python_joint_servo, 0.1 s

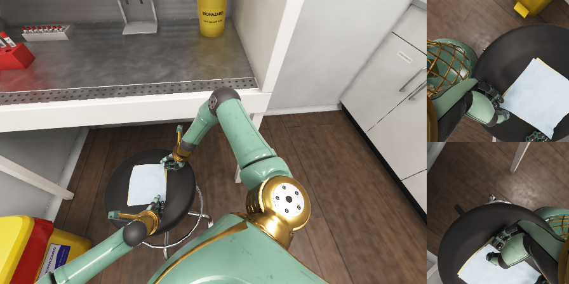R joints 102 34 19 91 -160 -1 -87, 461 -198 584, 72 54 -44, -37 -24 -90, 16, tips 13 25 104, 18 54 106, 4 54 105. L joints 70 10 67 98 39 48 61, 366 -84 586, 56 -72 -40, 29 -28 92, 16, tips 12 -25 105, 18 -54 105, 3 -54 105. Torso joints 480. Camera 102 -58 1210, 36 -45 -82, -78 -63 0
right.servo_j([1.777, 0.587, 0.339, 1.597, -2.797, -0.011, -1.524])
right.gripper.move(0.016)
right.move_thumb(0.013, 0.025, 0.104)
right.move_index(0.018, 0.054, 0.106)
right.move_middle(0.004, 0.054, 0.105)
left.servo_j([1.229, 0.171, 1.177, 1.713, 0.688, 0.844, 1.062])
left.gripper.move(0.016)
left.move_thumb(0.012, -0.025, 0.105)
left.move_index(0.018, -0.054, 0.105)
left.move_middle(0.003, -0.054, 0.105)
torso.move(0.480)

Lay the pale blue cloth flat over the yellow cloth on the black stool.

right.servo_j([1.821, 0.660, 0.310, 1.658, -2.822, -0.015, -1.555])
right.move_thumb(0.013, 0.024, 0.105)
right.move_index(0.018, 0.053, 0.105)
right.move_middle(0.004, 0.053, 0.105)
left.servo_j([1.227, 0.206, 1.176, 1.820, 0.638, 0.905, 1.119])
left.move_thumb(0.012, -0.024, 0.105)
left.move_middle(0.003, -0.053, 0.105)
